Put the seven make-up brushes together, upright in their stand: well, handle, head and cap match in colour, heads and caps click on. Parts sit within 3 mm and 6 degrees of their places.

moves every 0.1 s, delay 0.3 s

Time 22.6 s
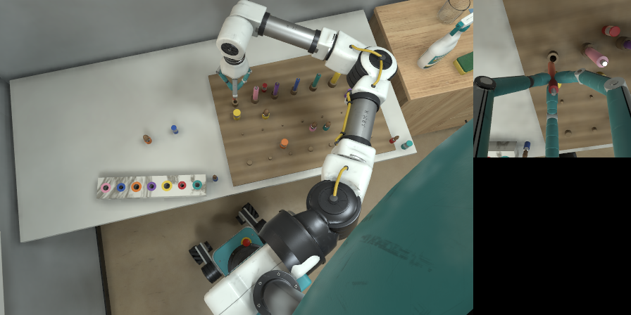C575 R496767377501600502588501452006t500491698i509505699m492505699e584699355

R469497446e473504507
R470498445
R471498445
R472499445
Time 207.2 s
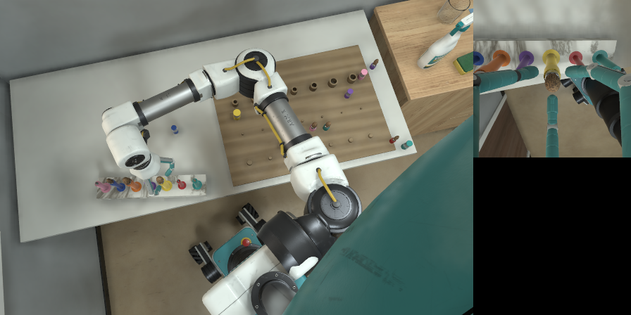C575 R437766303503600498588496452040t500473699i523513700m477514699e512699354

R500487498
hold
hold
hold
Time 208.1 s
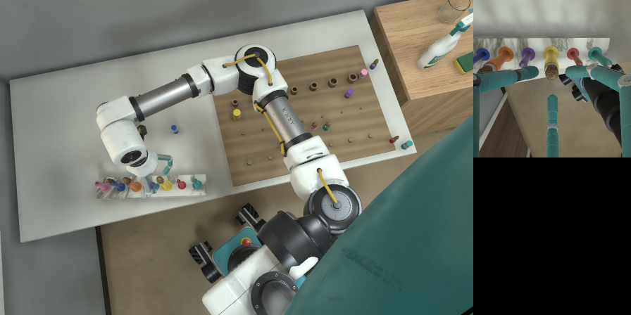C575 R438759303504600498588496452040t500473699i523513700m477514699e512694354

R542497536501495500500
R546501539501494500500e561498516
R548503540500494500500
R550504538500494500500
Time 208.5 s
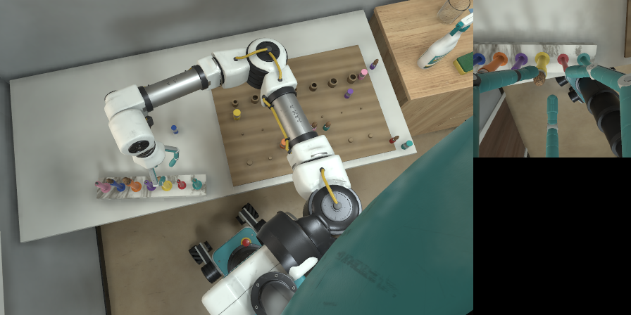C575 R446755311503600499589497454040t500473699i523513700m477514699e525693359

R553504536500494500500
R555503532501493500500
R557503529501493500500
R558501524501493500500
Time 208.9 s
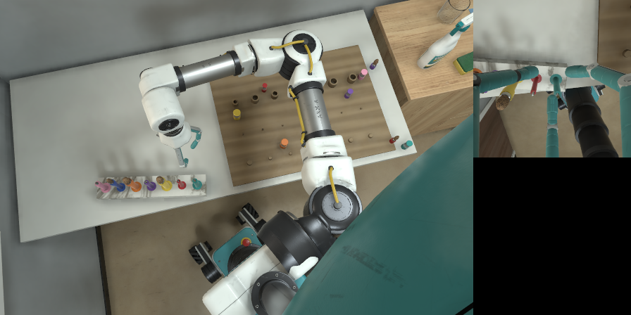C575 R463757324502600499592497461040t500473699i523513700m477514699e548693362

R559499521501494500500
R561498518501494500500
R563498516500494500500
R564499514500494500500
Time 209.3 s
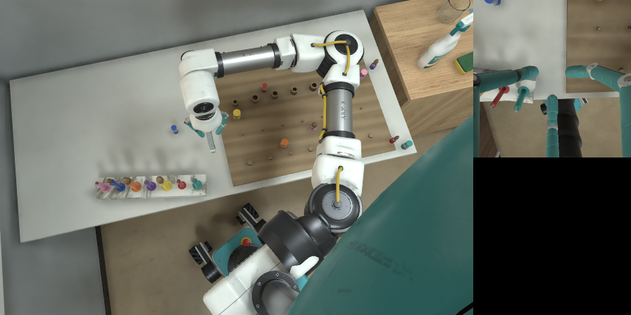C575 R483758334501600500595499468040t500473699i523513700m477514699e573693359

R563500514500493500500
R562499514501493500500
R562498515501494499500
R562498515501494499500
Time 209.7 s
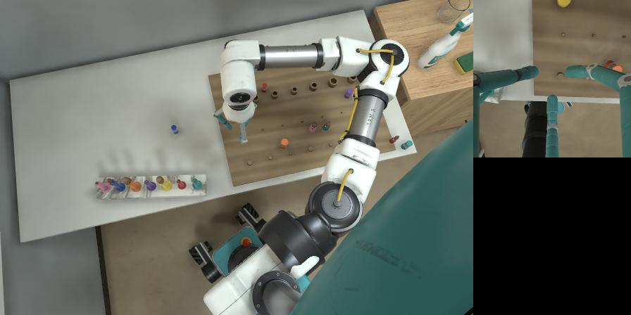C575 R505758339501600500597500475040t500473699i523513700m477514699e598691349

R561499516500494500500
R560498515500493500500
R560498515500494500500e548489443
R560498515501494500500
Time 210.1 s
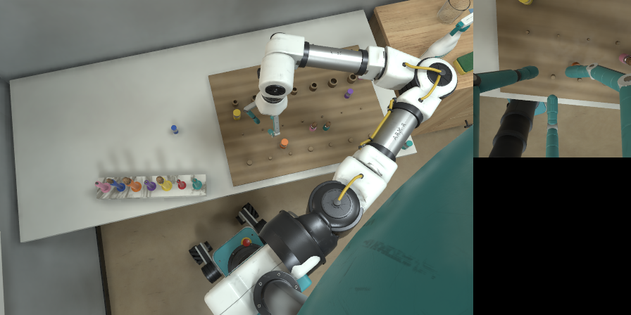C575 R526757344501600502598500483040t500473699i523513700m477514699e619687332

R560502515501494500500
R557512515501493500500e530492448
R552524514501493500500
R538538512501494500500
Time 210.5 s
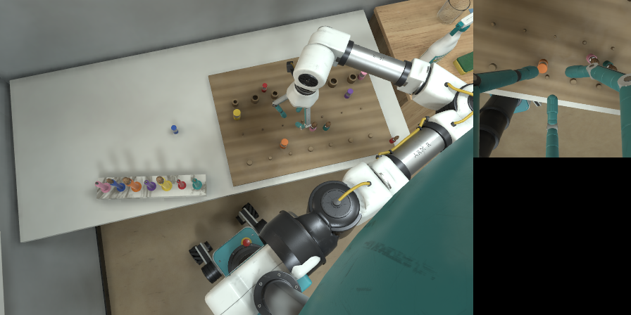C575 R547757349500600502600500490040t500473699i523513700m477514699e633683313

R525548508501494500500
R512550503501495500500e500501499
R505546500
R501537498
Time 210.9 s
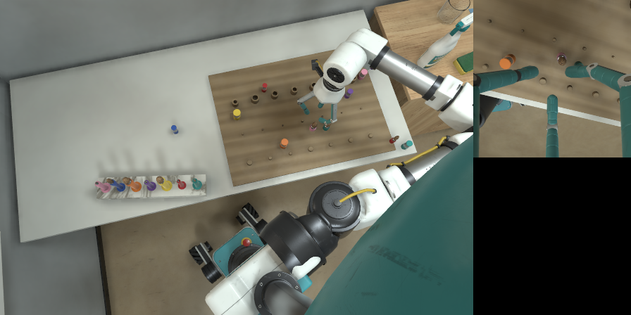C575 R564767353499600502600501498040t500473699i523513700m477514699e638681302

R501528498
R500516499
R500506499500500500500
hold
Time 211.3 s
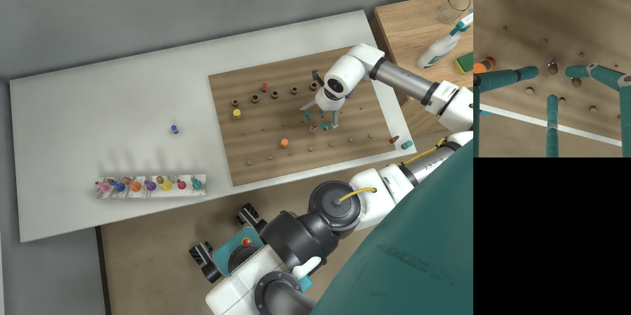C575 R566782354499600502600501501040t500473699i523513700m477514699e638681304

hold
hold
hold
hold
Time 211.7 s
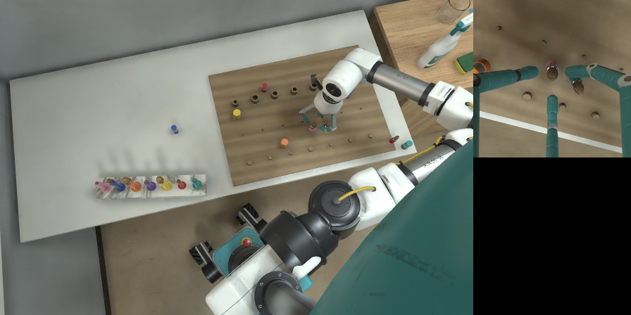C575 R566785354499600502600501502040t500473699i523513700m477514699e637681305

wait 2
R499501499
R500504499
R500509499
R501512498501500499500
R500514498
R500514498
R500514498
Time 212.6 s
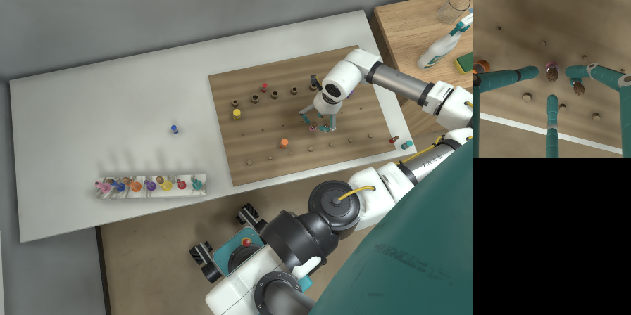C575 R566787354499600502600501501040t500473699i523513700m477514699e637681306

R500514499
R500514499
R499514499
R499514499e498506504
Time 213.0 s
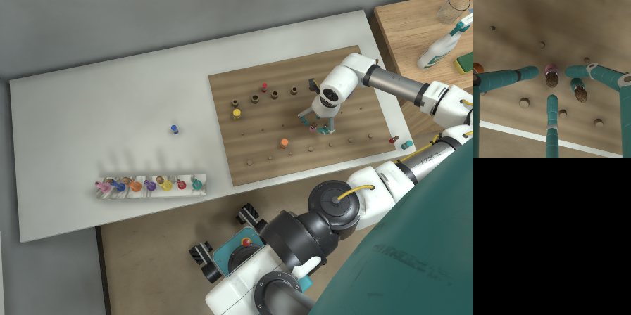C575 R567792354500600503600500502040t500473699i523513700m477514699e636682308

R500513498
R500511498
R500508498
R499505499
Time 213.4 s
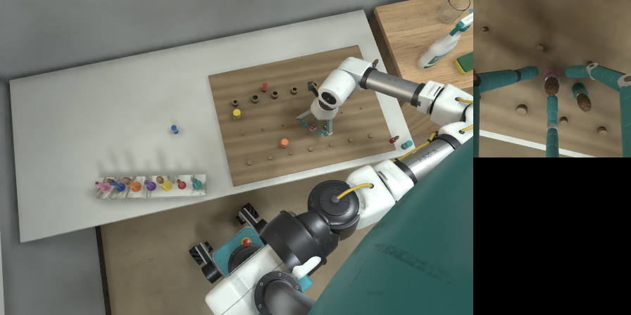C575 R567798354500600503600500501040t500473699i523513700m477514699e635683310

hold
hold
hold
Rt500503500i497498500m501499500
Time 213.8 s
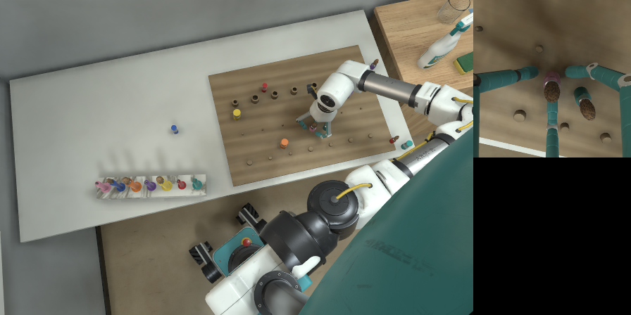C575 R567801354500600503600500501040t500473699i523513700m477514699e635684311

Rt500508500i493496500m506496500
Rt500512500i490494500m509494500
Rt500505500i495497500m509495500
Rt500505500i496497500m504498500
Rt500504499i495497498m504498499
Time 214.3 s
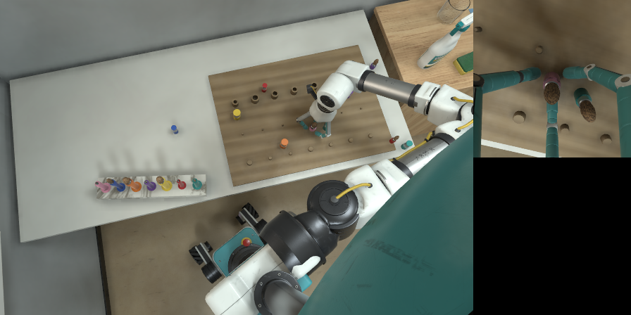C575 R567801354500600503600500501026t500481699i516510700m482510699e635684311

Rt500514495i483490493m515491494
Rt500517493i478487490m520488491
Rt500515495i481488492m518489492
hold
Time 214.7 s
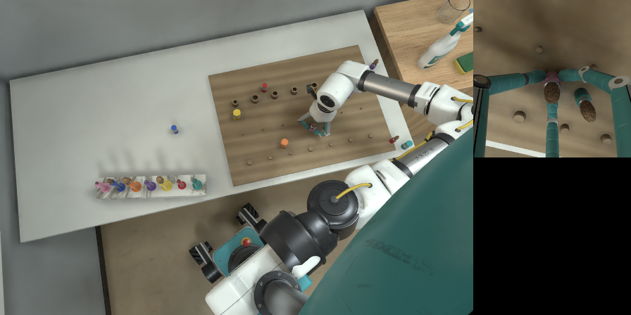C575 R567801354500600503600500501018t500485699i513508699m487508699e635684311

Rt500515495i480487491m520487491
Rt500516494i479486491
hold
Ri479486490m521487491
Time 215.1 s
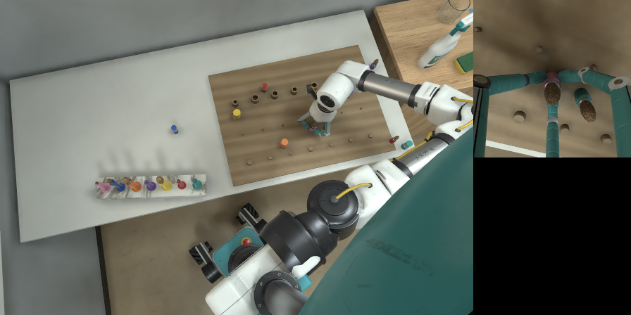C575 R567801354500600503600500501016t500486698i512508699m488508698e635684311

Rt500517494i478486490m522486490
R500497499t500518493i477485489
R500495499i476485489m523485489
R500491498t500519493i476484489
R500487498t500520493i475483488m525484488
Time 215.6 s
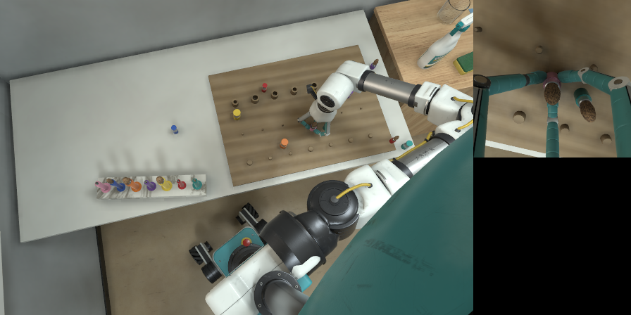C575 R567801354500600503600500501016t500486698i512508699m488508698e635684311

R500482498t500521492i473482487m526483487
R499478499i473482486m527483487
R498471499
R494464499t500522492i472482486m528483486
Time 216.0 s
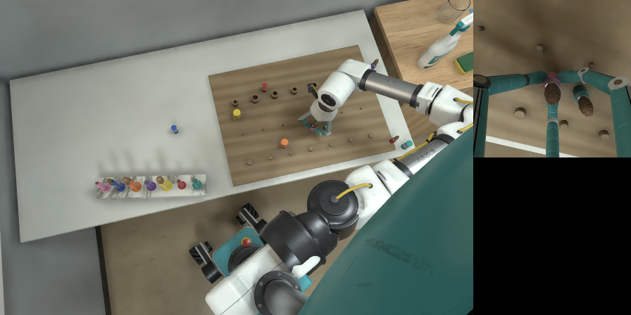C575 R567797354500600503600500502015t500486698i511508699m488508698e636683309

R482461495
R466462489
R451471487
R442480487
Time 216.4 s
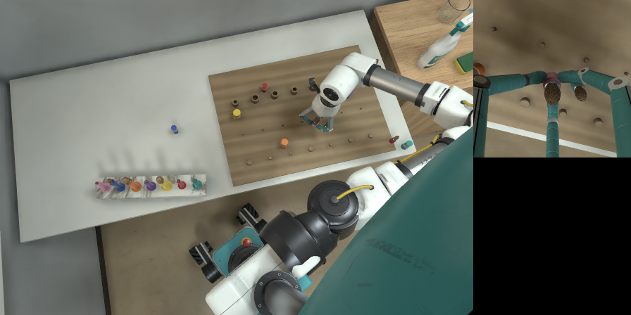C575 R565787354500600503600500501015t500486698i511508699m488508698e637682306

R438487486i473482486m526482487
R437490486
R436490485
R435490485e456512549
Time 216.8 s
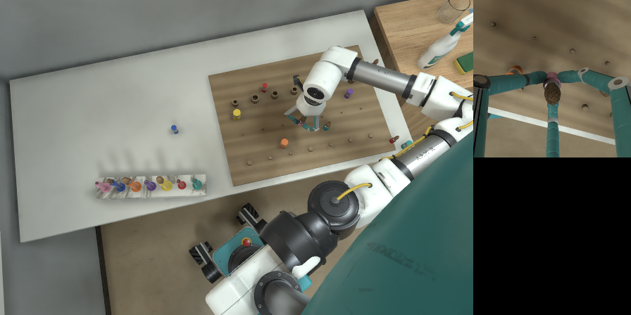C575 R547779350500600503600500502015t500486698i511508699m488508698e630685318

R435489485500502501500
R436489487500504501500
R436490487500506501500e444508540
R437490487500507500500
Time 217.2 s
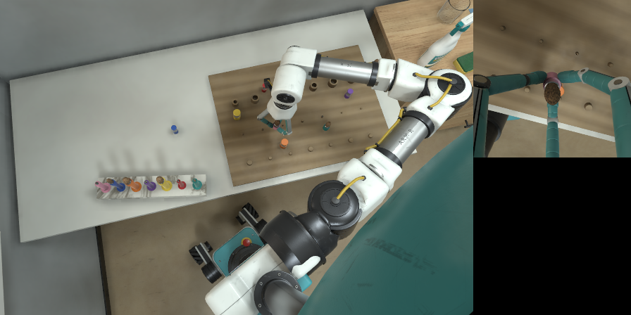C575 R525776346500600503600500501015t500486698i511508699m488508698e615690336

R437489486500507500500
R437488486500506500500
R437488486500506501500e436502524
R436488486500506501500
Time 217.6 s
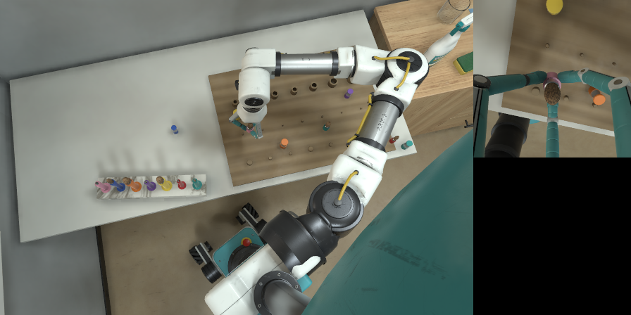C575 R503772343500600503600500493015t500486698i511508699m488508698e594693351

R436489486500507501500i473481486
R437489485500507501500
R437488485500507501500
R437488486500507501500
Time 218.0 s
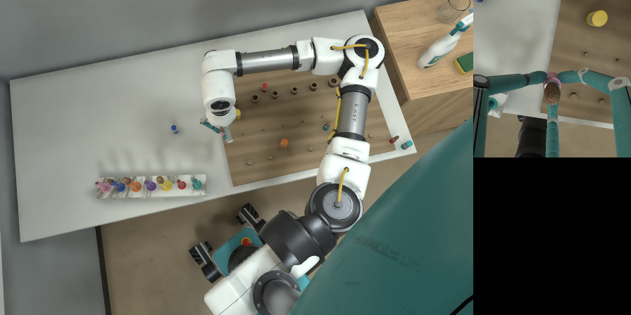C575 R481769339500600503599500486015t500486698i511508699m488508698e570694360

R436488486501507500500
R436489485501506500500
R437488485501506501500e438494492
R438488485500506501500
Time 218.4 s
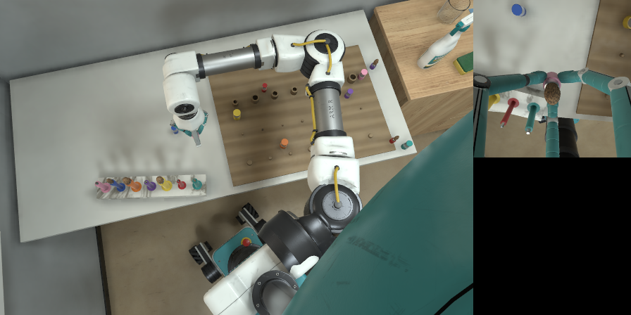C575 R459765336500600502597500478015t500486698i511508699m488508698e547694362

R439489486500507501500t500521492i474480486
R439490485500507501500
R439490485500507501500
R438490484501507501500
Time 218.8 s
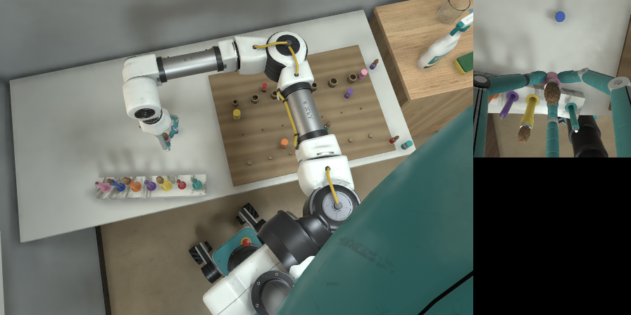C575 R438762332500600502596500471015t500486698i511508699m488508698e525692359

R437489485501507501500
R436490484501506501500
R437490482500506501500
R439491478500506501500
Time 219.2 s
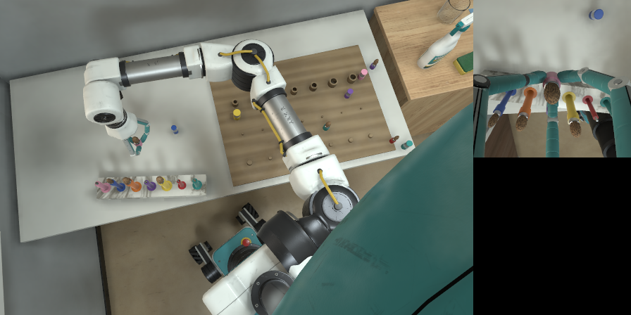C575 R416759328501600502593500463015t500486698i512507699m488508698e505690351

R445492470501507501500
R453494461501507501500
R467498450
R480504445
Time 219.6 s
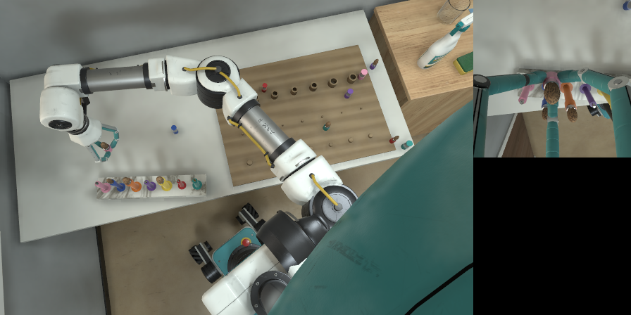C575 R395756322501600501590500456015t500486698i512507699m489508698e485687338

R491515454
R497526469
R500529484t499522492i473480486m526481487
R500526492
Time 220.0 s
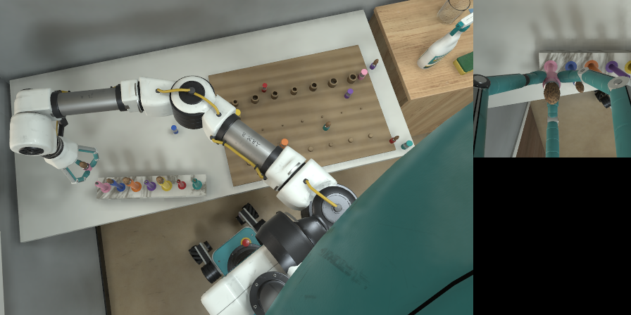C575 R385757306501600502588500452015t500486698i512507699m489508698e475687327

R500515497
hold
Ri474481486m525482487
hold
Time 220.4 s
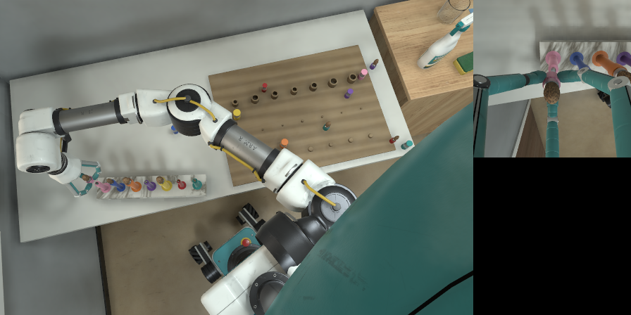C575 R385766302501600502588501452015t500485698i512507699m489507698e474692326

hold
hold
R501499498
R502500498
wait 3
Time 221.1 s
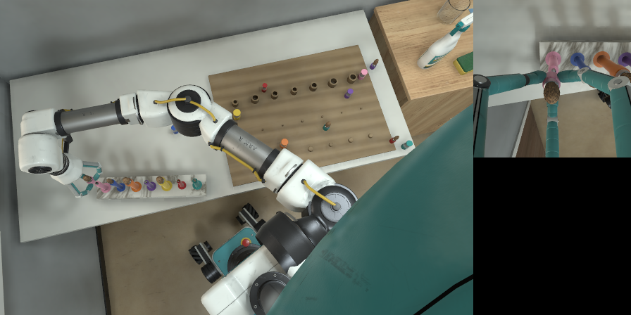C575 R385766302500600502588501452015t500486698i512507699m489507698e474692326

R500500499500500499500
R501502499
R501506499501500498500
R501508499
R501509498
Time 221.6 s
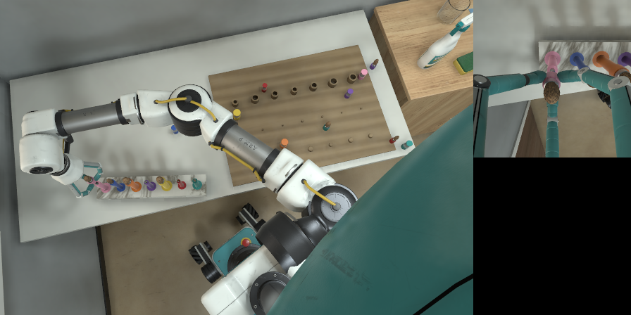C575 R385767302501600502588500452015t500486698i512507699m489507698e474693326

R501509498
R501508498
R501506499t499521492i475480486m524482487
hold
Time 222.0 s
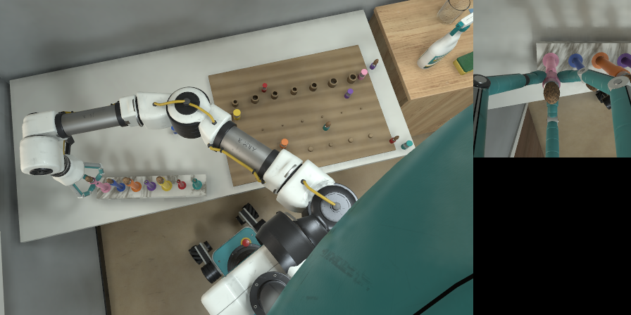C575 R386770302502600503588499452015t500486698i512507699m489507698e474694325

R500501499
R500500498t499524491i472480486m526481487
Rt499526490i470479484m527480485
Rt499527490m528480485
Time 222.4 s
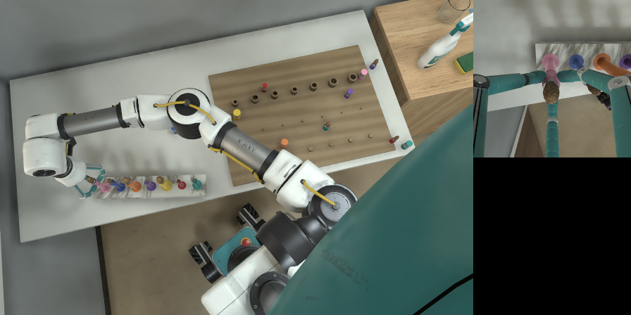C575 R386772302502600503588499452015t500485698i512506698m489507698e474695325

Rt499526490m527480485
Ri471479484
R500500498
hold
R500501499
R501501499
R501502499
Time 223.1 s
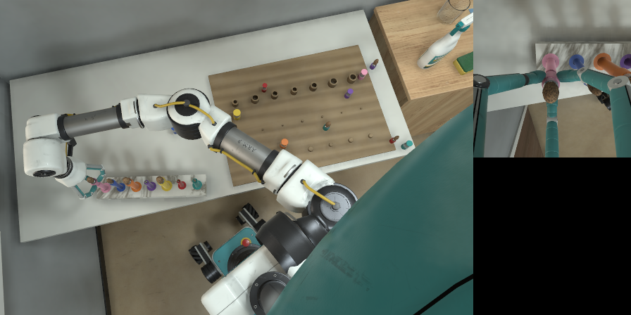C575 R386772302502600503588499452015t500485698i512506698m489506698e474695325

R501502499
R501502498
R500503498
R500503498
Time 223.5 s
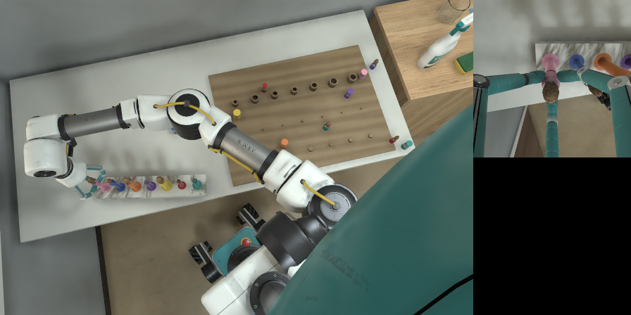C575 R386773302502600503588499452015t500485698i512506698m489506698e474696325

R500504499
R500504499
R500505500
R500505499
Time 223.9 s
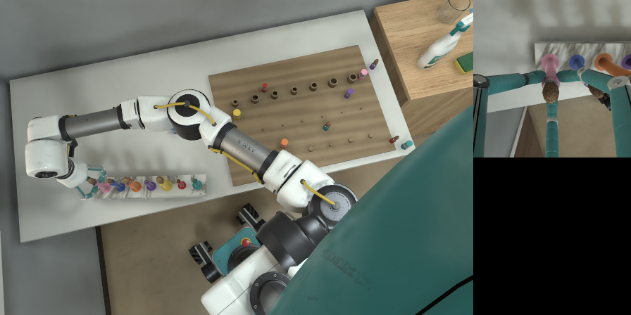C575 R386774301502600503588499452015t500485698i512506698m489506698e474696325

R500506499
R500507499
R500508499t499527489i470478484m527479485
hold
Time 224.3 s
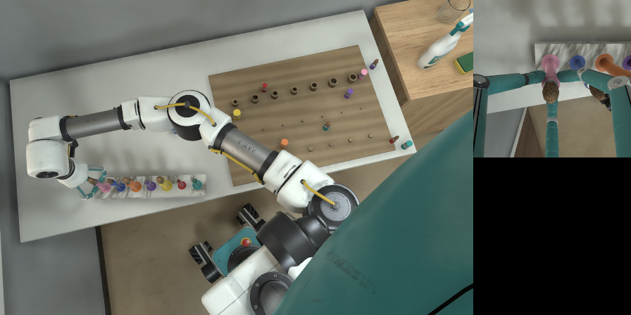C575 R386775301502600503588499452015t500485698i511506698m489506697e474697325

R500507499
R501506499
Rt499529489i469478483m529478484
Rt499529488i468477482
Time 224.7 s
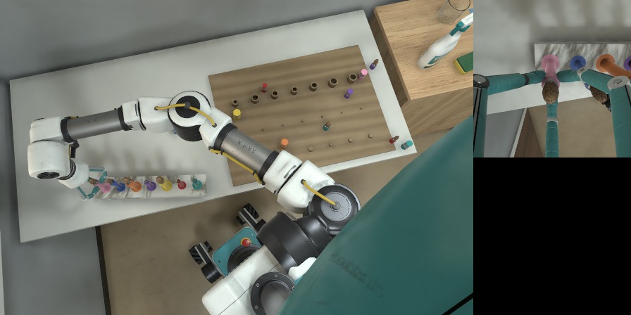C575 R386776301502600503588500452014t500485698i511506698m489506697e474697325

Rt499530488m530478483
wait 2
R500503500
R500501500
R500498500
R500496499
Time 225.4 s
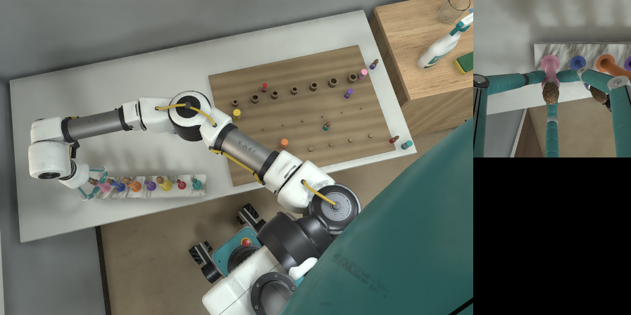C575 R386776301502600503588500452014t500485698i511506698m489506697e474697325

R500494499
R500492498
R501491499
R501492499
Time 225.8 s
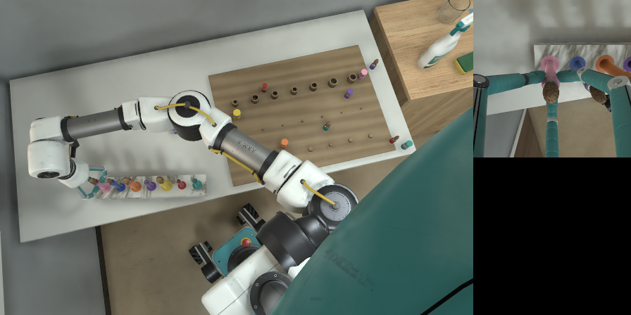C575 R386776302502600503588499452014t500485698i511506698m489506697e474697325

R501494499t499529488i469477482m529478484
hold
hold
hold
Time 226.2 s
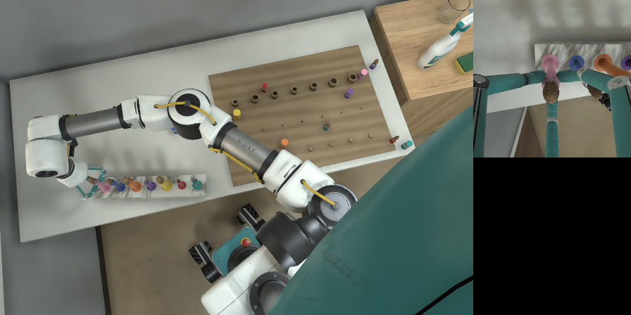C575 R386773302502600503588499452014t500485698i511506698m489506697e474696325

R500500499
R500502499
R500504499
R500505499
R499505499
R499505498
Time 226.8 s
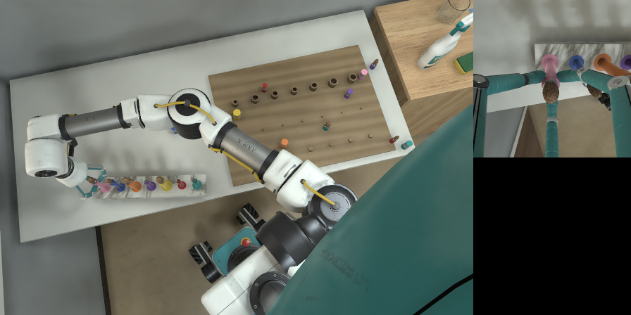C575 R386774302502600503588499452014t500485698i511506698m489506697e474696325

hold
R500502499
R501501499
hold
